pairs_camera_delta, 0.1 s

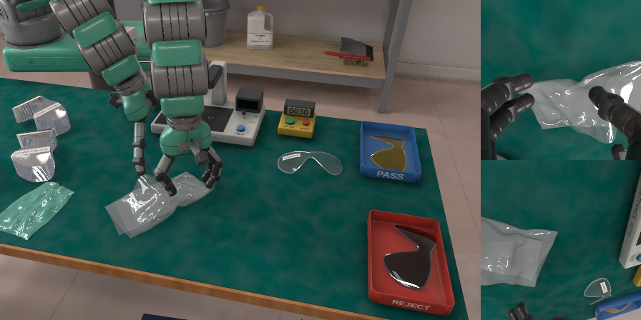R -162 -41 940, 35 70 62, 33 -72 61, 126, tips 0 -102 126, 12 103 128, -12 103 128. L -98 46 838, -1 76 65, -91 26 -32, 55, tips 0 37 146, 12 -35 146, -12 -35 146. Camera 621, 1 -80 -60

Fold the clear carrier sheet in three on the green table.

R: position x=+0 y=+0 z=+0 rotation rx=+0.1 ry=+0.0 rz=+0.0 thumb thumb_x=+0 thumb_y=+1 thumb_z=+0 index index_x=+0 index_y=+0 index_z=+0 middle middle_x=+0 middle_y=+0 middle_z=+0 | L: position x=-11 y=+9 z=-7 rotation rx=-0.4 ry=-2.4 rz=-1.1 grip=+2 thumb thumb_x=+0 thumb_y=+1 thumb_z=+0 index index_x=+0 index_y=-1 index_z=+0 middle middle_x=+0 middle_y=-1 middle_z=+0
